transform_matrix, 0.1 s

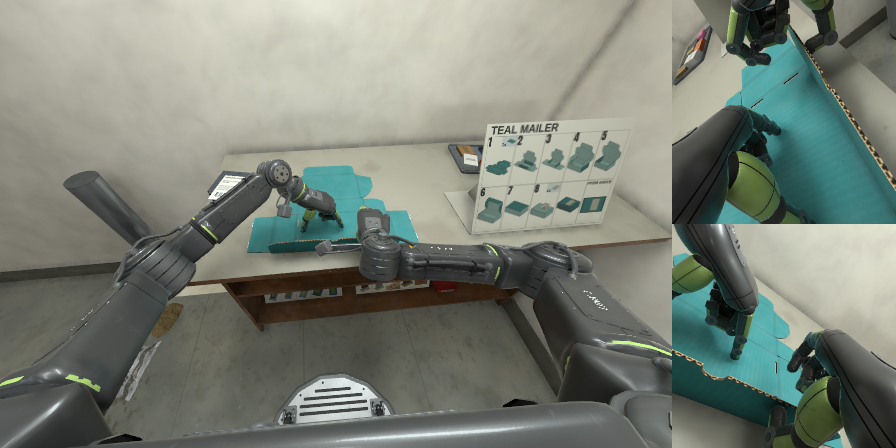R 479 -104 872, 37 -5 -93, 92 -13 38, 26, tips 16 19 106, 16 75 108, 6 44 74, -10 40 66, -22 39 60. L 542 1 833, 1 -1 -100, -8 100 -1, 71, tips 15 13 122, 15 -102 125, 6 -43 74, -10 -40 66, -21 -39 60. Base. Head -4 49. Camera 97 -6 1350, 66 -5 -75, -7 -100 0
right matrix: 0.136 0.918 0.372 0.479 0.991 -0.126 -0.052 -0.104 -0.001 0.376 -0.927 0.872; gripper: 0.026; thumb: 0.016 0.019 0.106; index: 0.016 0.075 0.108; middle: 0.006 0.044 0.074; ring: -0.010 0.040 0.066; little: -0.022 0.039 0.060
left matrix: -0.997 -0.080 0.011 0.542 -0.080 0.997 -0.012 0.001 -0.010 -0.013 -1.000 0.833; gripper: 0.071; thumb: 0.015 0.013 0.122; index: 0.015 -0.102 0.125; middle: 0.006 -0.043 0.074; ring: -0.010 -0.040 0.066; little: -0.021 -0.039 0.060
base: 0.000 0.000 0.000
head: -0.069 0.850

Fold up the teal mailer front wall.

right matrix: 0.138 0.919 0.370 0.476 0.990 -0.127 -0.053 -0.105 -0.002 0.374 -0.927 0.869; gripper: 0.025; middle: 0.006 0.043 0.074; little: -0.021 0.039 0.059
left matrix: -0.997 -0.072 0.000 0.539 -0.072 0.997 0.002 0.004 0.000 0.002 -1.000 0.815; gripper: 0.056; thumb: 0.014 0.007 0.123; index: 0.018 -0.091 0.127; little: -0.022 -0.039 0.060
